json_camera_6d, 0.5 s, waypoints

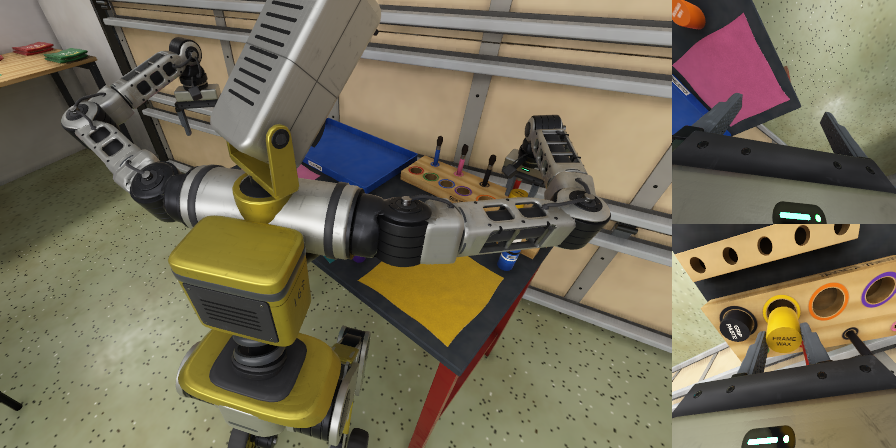R 502 -79 909, 15 65 74, -71 -45 54, 45. L -373 -279 976, 3 75 66, -100 9 -5, 110. Base. Camera 648, -3 -75 -66
{"right": {"position": [0.502, -0.079, 0.909], "rotation": [-0.685, 0.608, -0.401, -0.713, -0.450, 0.537], "gripper": 0.045}, "left": {"position": [-0.373, -0.279, 0.976], "rotation": [0.093, 0.658, -0.748, -0.995, 0.085, -0.049], "gripper": 0.110}, "base": [0.000, 0.000, 0.000]}

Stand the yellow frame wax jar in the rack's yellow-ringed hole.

{"right": {"position": [0.498, -0.073, 0.911], "rotation": [-0.685, 0.608, -0.400, -0.713, -0.449, 0.539], "gripper": 0.040}, "left": {"position": [-0.373, -0.279, 0.976], "rotation": [0.084, 0.658, -0.748, -0.996, 0.079, -0.042], "gripper": 0.110}, "base": [0.000, 0.000, 0.000]}
